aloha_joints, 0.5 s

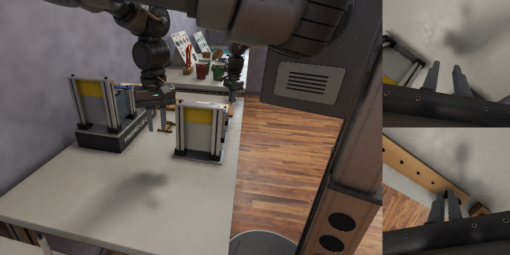R joints 87 60 -124 97 -54 -6 -122, 443 -473 840, 1 0 -100, 92 -38 1, 9. L joints 104 31 -115 129 -69 -2 141, 410 215 989, 0 0 -100, 69 72 0, 26. Torso joints 807. Base. Camera 14 666 1301, 46 -75 -47, -85 -53 1
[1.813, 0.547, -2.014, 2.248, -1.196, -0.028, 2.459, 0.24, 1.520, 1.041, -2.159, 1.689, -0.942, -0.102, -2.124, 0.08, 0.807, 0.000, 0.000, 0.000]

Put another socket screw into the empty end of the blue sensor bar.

[1.813, 0.548, -2.014, 2.246, -1.195, -0.028, 2.456, 0.24, 1.635, 0.997, -2.122, 1.869, -1.082, -0.109, -2.171, 0.00, 0.807, 0.000, 0.000, 0.000]
